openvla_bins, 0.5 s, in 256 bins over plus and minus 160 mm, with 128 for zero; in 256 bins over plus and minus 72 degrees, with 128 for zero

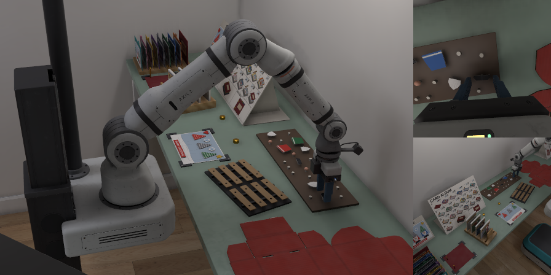R 350 164 1768, 1 87 49, 18 48 -86, 50. Base. Camera 1035, 0 -87 -48

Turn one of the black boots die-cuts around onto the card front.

128 133 131 128 128 128 115 128 128 128
